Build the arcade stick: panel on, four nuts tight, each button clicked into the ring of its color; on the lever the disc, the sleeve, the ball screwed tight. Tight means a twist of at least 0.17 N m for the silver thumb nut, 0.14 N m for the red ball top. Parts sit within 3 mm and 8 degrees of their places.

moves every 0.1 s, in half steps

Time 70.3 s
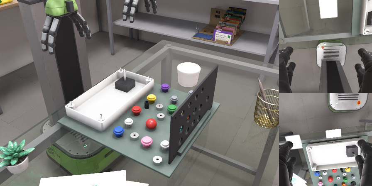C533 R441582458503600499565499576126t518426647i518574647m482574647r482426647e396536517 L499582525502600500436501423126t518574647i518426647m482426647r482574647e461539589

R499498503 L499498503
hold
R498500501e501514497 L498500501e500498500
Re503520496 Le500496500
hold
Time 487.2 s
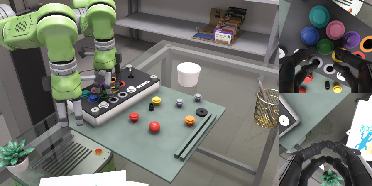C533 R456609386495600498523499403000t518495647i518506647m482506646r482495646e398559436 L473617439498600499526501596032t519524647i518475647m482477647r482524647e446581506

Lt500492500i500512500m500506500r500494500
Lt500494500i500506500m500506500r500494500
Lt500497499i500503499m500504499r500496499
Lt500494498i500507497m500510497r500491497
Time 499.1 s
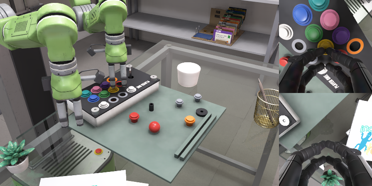C533 R456609386495600498523499403000t518496647i518506647m482506646r482495646e398559436 L480617448498600499489501599000t519507647i518492647m482492647r482507647e446580512

Li500505500m500505500r500496500
Lt500497499i500505498m500504498r500496498
L499504503t499493497i500511495m500510496r500490496
L499508503t499489495i500516492m500514493r500485493
L499510503i500515493
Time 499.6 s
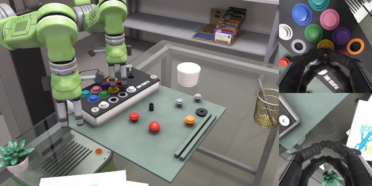C533 R456609386495600498523499403000t518496647i518506647m482506646r482495646e398559436 L480618448498600499489501599000t518505647i518494647m482494646r482505646e446580512

L499512503t500490495
L499514503
hold
hold
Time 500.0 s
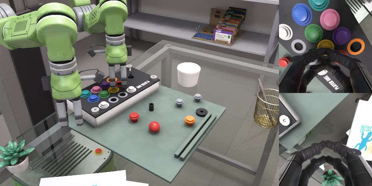C533 R455609386495600498523499403000t518496647i518506647m482506646r482495646e399559436 L480618448498600498489502599000t518505646i518494646m482494646r482505646e446581512

hold
L497504504
L501492502
L515480499502504499500
L534470496499508498500
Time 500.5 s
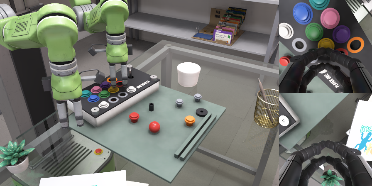C533 R456609386495600498523499403000t518496647i518506647m482506646r482495646e398559436 L482616448498600499490501599000t518505646i518494647m482494646r482505646e447579511

L555474489499512498500t500494497i500509495m500509495r500492495
L575482483500516500500t500499499i500503498m500503498r500498498
L588492478500520500500t500508500i500492500m500493500r500509500
L597500473499522498500t500504500i500497500m500497500r500504500
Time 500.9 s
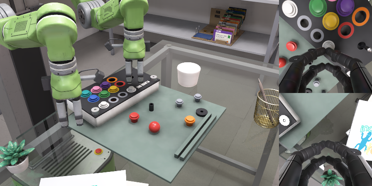C533 R456609386495600498523499403000t518496647i518506647m482506646r482495646e398559436 L497612444497600499502501600000t518507646i518493646m482493646r482507646e456574504

L603502472499522498500t500508501i500492501m500493501r500508501
L605502476499522498500t500503501i500497501m500497501r500503501
L602504479498522496500t500508500i500492500m500492500r500508500
L596510481496520497500t500502500i500498500m500497500r500502500
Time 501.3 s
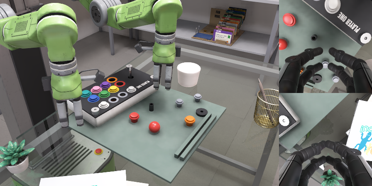C533 R456609386495600498523499403000t518496647i518506647m482506646r482495646e398559436 L520614439497600500518500598012t518515647i518486647m482486647r482514647e470568494

L580510485496516497500t500506500i500493500m500493500r500507500
L564508489498514496500t500502500i500497500m500497500r500503500
L543506491498510496500t500507500i500492500m500492500r500508500
L522502495497506499500t500506500
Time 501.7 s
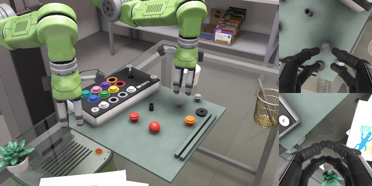C533 R456609386495600498523499403000t518496647i518506647m482506646r482495646e398559436 L535616436498600500528500596023t518520647i518480647m482480646r482520646e480562489

L509500500
hold
hold
hold
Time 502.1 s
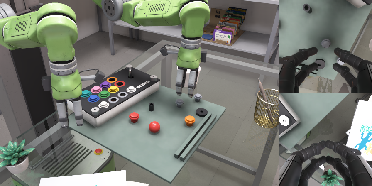C533 R456609386495600498523499403000t518496647i518506647m482506646r482495646e398559436 L536616435497600499530501596033t518525647i518476647m482476646r482524647e481562489

L498512501
L499526503
L498544505
L499556507
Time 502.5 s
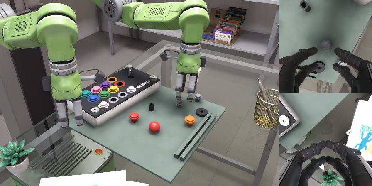C533 R456609386495600498523499403000t518496647i518506647m482506646r482495646e398559436 L536622436497600500530501595033t518525647i518476647m482476646r482524647e481564489

L498548505
L497528504499500498500
L496512502
hold
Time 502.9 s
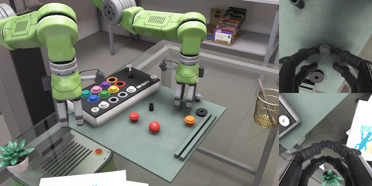C533 R456609386495600498523499403000t518496647i518506647m482506646r482495646e398559436 L536630436498600500530501596033t518525647i518476647m482476646r482524647e480566490

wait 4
L499498503
hold
L499498503
L499498503
hold
hold
L498496501
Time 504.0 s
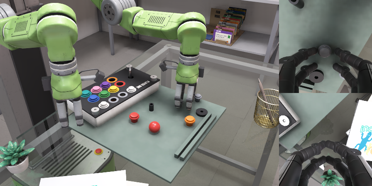C533 R456609386495600498523499403000t518496647i518506647m482506646r482495646e398559436 L536629436498600499530501596033t518525647i518476647m482476646r482524647e480566490

L497496499
L497496499
hold
hold
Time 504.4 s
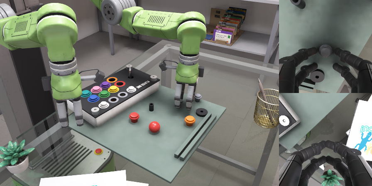C533 R456609386495600498523499403000t518496647i518506647m482506646r482495646e398559436 L536629436498600499530501596033t518525647i518476647m482476646r482524647e480566489

hold
Lt500493500i500506500m500505500r500495500
Lt500488500i500511500m500511500r500489500
Lt500496499i500505499m500504499r500496499
Lt500494497i500510496m500508497r500491497
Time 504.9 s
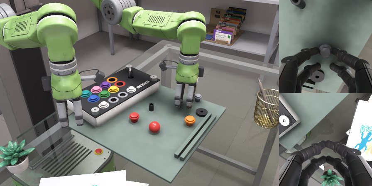C533 R456609386495600498523499403000t518496647i518506647m482506646r482495646e398559436 L536629436498600499530501596024t518519647i518480647m482483646r482517646e480566489

Lt500492495i500515493m500510495r500489495
Lt500491496i500513495
Lt500490497i500513496m500507498
Lm500503500r500498500
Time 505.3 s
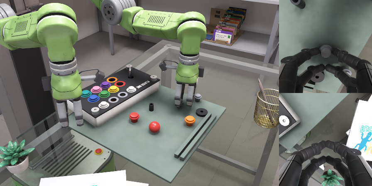C533 R456609386495600498523499403000t518496647i518506647m482506646r482495646e398559436 L536629436498600499530501596021t518519646i518481646m482492642r482507642e480566489

hold
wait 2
L498492501
L496486502
L496476502
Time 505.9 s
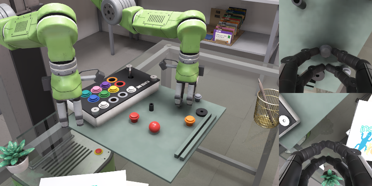C533 R456609386495600498523499403000t518496647i518506647m482506646r482495646e398559436 L536628436498600499530501595021t518519646i518481646m482493643r482507643e480566489

L496468500
L487462500
L470462503
L446464504
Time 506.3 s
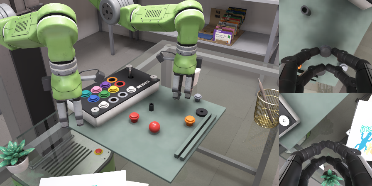C533 R456609386495600498523499403000t518496647i518506647m482506646r482495646e398559436 L533620436498600499530501596021t518519646i518481646m482493643r482507643e478566490

L426466505501502502500
L414470509
L407472513503502501500
L402476511503502501500
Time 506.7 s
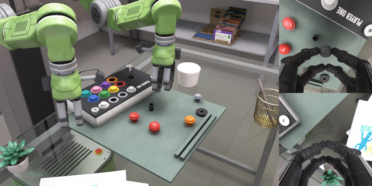C533 R456609386495600498523499403000t518496647i518506647m482506646r482495646e398559436 L515613437499600499531501595021t518519646i518481646m482493643r482507643e467570495

L400482508501502502500
L406492507501502502500
L418502507
L437512504501502502500
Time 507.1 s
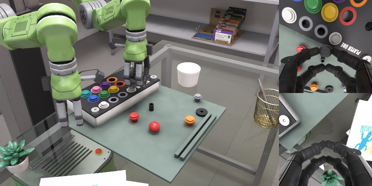C533 R455609386495600498523499403000t518496647i518506647m482506646r482495646e398559436 L495611439499600499532501595021t518519646i518481646m482493643r482507643e456574500

L455520501
L476522502
L491520500
L498510501501500502500
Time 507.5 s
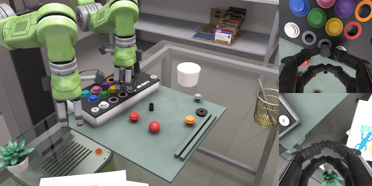C533 R456609386495600498523499403000t518496647i518506647m482506646r482495646e398559436 L489616438498600499533501595021t518519646i518481646m482493643r482507643e453577502

hold
L499500503
Le496476509
Le496476509
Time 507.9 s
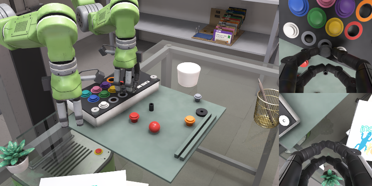C533 R456609386495600498523499403000t518496647i518506647m482506646r482495646e398559436 L489616438498600500533501595021t518519646i518481646m482493643r482507643e453576502

hold
Le497484506
L496500500
L492502502
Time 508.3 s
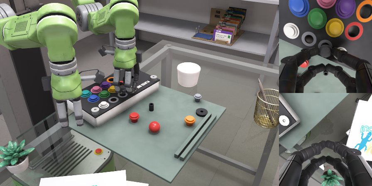C533 R456609386495600498523499403000t518496647i518506647m482506646r482495646e398559436 L489617438498600500533501595021t518519646i518481646m482493643r482507643e453576502

hold
L496500502
Le497484506
Le497484506
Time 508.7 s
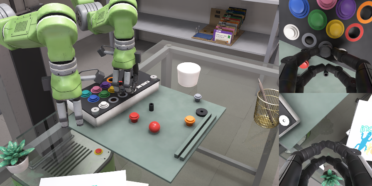C533 R456609386495600498523499403000t518496647i518506647m482506646r482495646e398559436 L488617438498600500533501595021t518519646i518481646m482493643r482507643e452576503

hold
hold
L498500501
L498502501
L498506501
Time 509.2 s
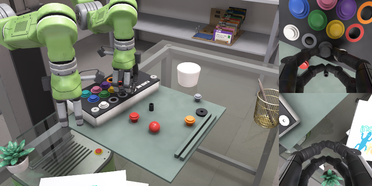C533 R456609386495600498523499403000t518496647i518506647m482506646r482495646e398559436 L488617438498600500532501595021t518519646i518481646m482493643r482507643e452575503

L499508503
L499504503
Lt500490497i500514495m500502499r500497499
hold
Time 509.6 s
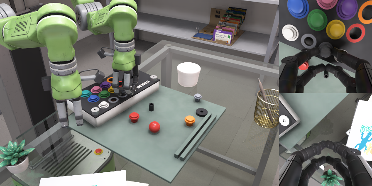C533 R456609386495600498523499403000t518496647i518506647m482506646r482496646e398559436 L488618438498600500533501595020t518518646i518482646m482493643r482507643e452576503

Lt500490497i500515495
hold
L499504503
L498506501
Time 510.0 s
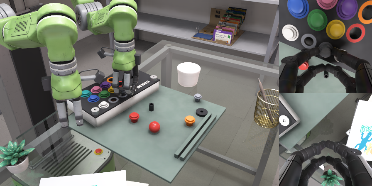C533 R456609386495600498523499403000t518496647i518506647m482506646r482495646e398559436 L488618438498600500533501595021t518518647i518481647m482493642r482506643e452576503

hold
hold
Lt500491497i500512496m500504499r500497499
L499498503
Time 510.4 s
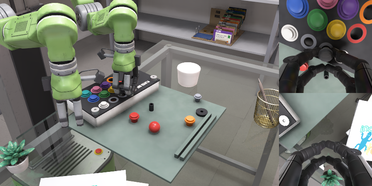C533 R456609386495600498523499403000t518496647i518506647m482506646r482495646e398559436 L488619438498600500532501595013t518515646i518486645m482493642r482506643e452576503

hold
L499492503
L498486501
L500482500
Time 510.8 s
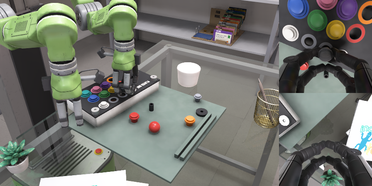C533 R456609386495600498523499403000t518496647i518506647m482506646r482495646e398559436 L488618438498600500533501595013t518515646i518486646m482494643r482507643e452576503

L500482500
hold
L499496503
hold
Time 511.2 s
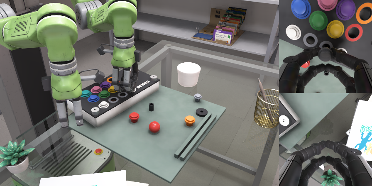C533 R456609386495600498523499403000t518496647i518506647m482506646r482495646e398559436 L488615438498600500533501595013t518515646i518486646m482494643r482507643e452574502

hold
L501492502
L506484503
L524482507
L545486512
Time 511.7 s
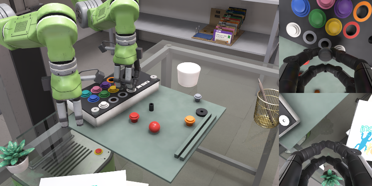C533 R456609386495600498523499403000t518496647i518506647m482506646r482495646e398559436 L490613439498600500532501595013t518515646i518486646m482494643r482507643e453573502

L562498519
L572510521
L580522523
L583530524e536500499
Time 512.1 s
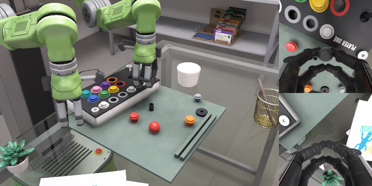C533 R456609386495600498523499403000t518496647i518506647m482506646r482495646e398559436 L506615443497600500533501595013t518515646i518486646m482494643r482507643e460572501

L573540522
L559546521
L539548513
L520546508
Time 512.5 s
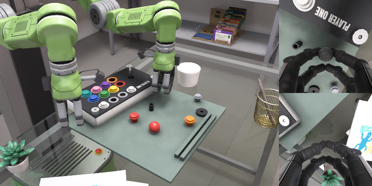C533 R456609386495600498523499403000t518496647i518506647m482506646r482495646e398559436 L519625447497600500533501595013t518515646i518486646m482494643r482507643e466573501

L506534503
L501522502
hold
L498502501
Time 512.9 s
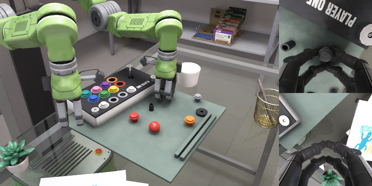C533 R456609386495600498523499403000t518496647i518506647m482506646r482495646e398559436 L521631447498600500532501595013t518515646i518486646m482494643r482507643e467575501

hold
hold
L498500501
L497502499t500494498i500510497m500502499r500497499
Lt500498499i500503499m500501500r500499500
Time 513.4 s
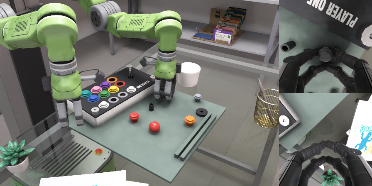C533 R456609386495600498523499403000t518496647i518506647m482506646r482495646e398559436 L520631447498600500533501595013t518515646i518486646m482494643r482507643e466575501

Lt500501500i500499500m500499500r500501500
Lt500501500i500499500m500499500r500501500
Lt500502500i500498500m500498500r500502500
Lm500498500r500502500
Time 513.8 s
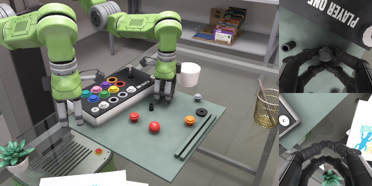C533 R456609386495600498523499403000t518496647i518506647m482506646r482495646e398559436 L520631447498600500533501595017t518517646i518484646m482492643r482508643e466575501

hold
Lm500496501r500504501
Lt500502500i500498500m500492502r500508502
Lt500507500i500493500m500487503r500513503
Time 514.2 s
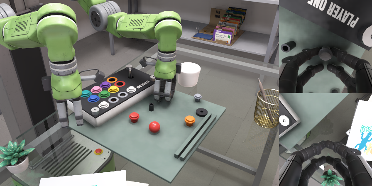C533 R456609386495600498523499403000t518496647i518506647m482506646r482496646e398559436 L520631447498600500533501595019t518518646i518483646m482488644r482512644e466575501

Lm500488502r500511502
Lr500508501
Lm500496501r500504501
hold
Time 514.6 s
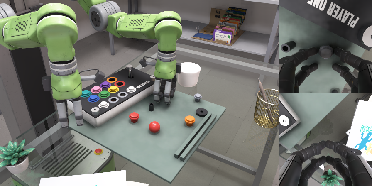C533 R456609386495600498523499403000t518496647i518506647m482506646r482495646e398559436 L520631447498600500533501595032t518525646i518476646m482476646r482524647e466575501

hold
hold
L497494504
L497490504
L497488504
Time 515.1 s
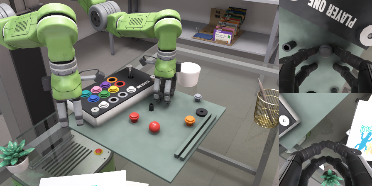C533 R456609386495600498523499403000t518496647i518506647m482506646r482495646e398559436 L520630447498600500532501595032t518525646i518476646m482476647r482524647e466575501

L496490505
hold
L499496503
hold
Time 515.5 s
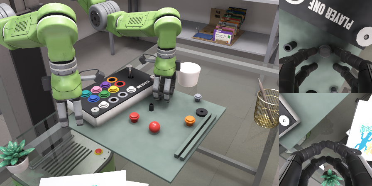C533 R456609386495600498523499403000t518496647i518506647m482506646r482495646e398559436 L520629447498600500533501595032t518525646i518476646m482476647r482524647e466575502

L498498501
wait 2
Lt500495500i500505500m500505500r500494500
Lt500489500i500510500m500511500r500489500
Lt500498499i500504499m500504499r500496499
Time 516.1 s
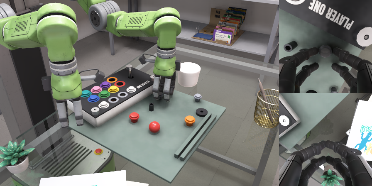C533 R456609386495600498523499403000t518496647i518506647m482506646r482495646e398559436 L520629447498600500533501595024t518520647i518480646m482480647r482520647e466575502

Lt500495498i500509497m500509497r500492497
Lt500492496i500513495m500510495r500490495
hold
Lt500491497m500507498r500493498
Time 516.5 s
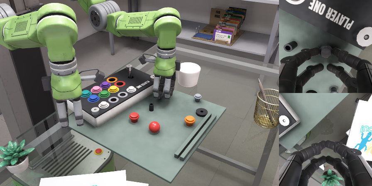C533 R456609386495600498523499403000t518496647i518506647m482506646r482495646e398559436 L520629447498600500533501595022t518519646i518482646m482491642r482509643e466575502

Lm500503500
hold
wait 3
L498494501
L498488501
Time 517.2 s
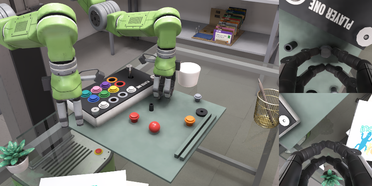C533 R456609386495600498523499403000t518496647i518506647m482506646r482495646e398559436 L520628447498600500533501595022t518519646i518481646m482493643r482507643e466575502

L500480500
L500472500
L497460499
L489452497
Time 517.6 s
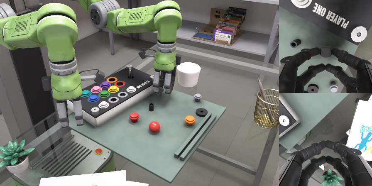C533 R456609386495600498523499403000t518496647i518506647m482506646r482495646e398559436 L520623447498600500532501595022t518519646i518481646m482493643r482507643e466573501

L467450493
L442454488
L422462481
L408472476
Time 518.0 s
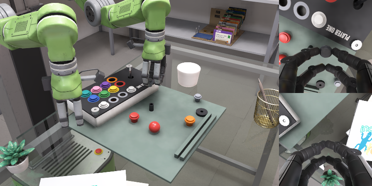C533 R456609386495600498523499403000t518496647i518506647m482506646r482495646e398559436 L508613444498600499532501595022t518519646i518481646m482493643r482507643e461571501

L406484477
Re502502499 L414496480e464496505
L435510485e473498505
L456522490e484510504
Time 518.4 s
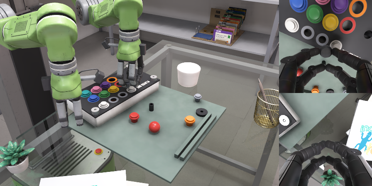C533 R455609386495600498523499403000t518496647i518506647m482506646r482495646e398559436 L491611439499600500532501595022t518519646i518481646m482493643r482507643e453570502

L478526496e490514503
L493520499
hold
hold
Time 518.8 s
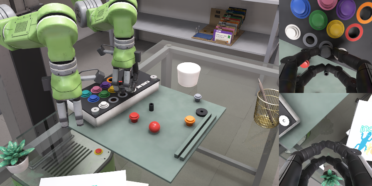C533 R456609386495600498523499403000t518496647i518506647m482506646r482495646e398559436 L488616438498600500532501595022t518519646i518481646m482493643r482507643e452573503

L499500503
hold
hold
L499500503
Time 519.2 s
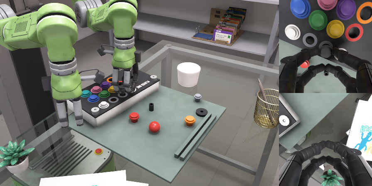C533 R456609386495600498523499403000t518496647i518506647m482506646r482495646e398559436 L488616438498600500533501595022t518519646i518481646m482493643r482507643e452573503

L499502503
L499506503
L499508503
L499510503
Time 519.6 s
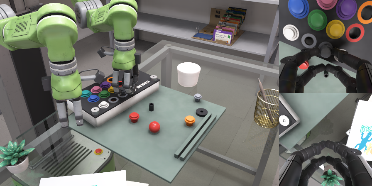C533 R456609386495600498523499403000t518496647i518506647m482506646r482495646e398559436 L488618438498600500533501595022t518519646i518481646m482493643r482507643e452574503

L498510501
Lt500491498i500512496m500502499r500498499
hold
Li500513496
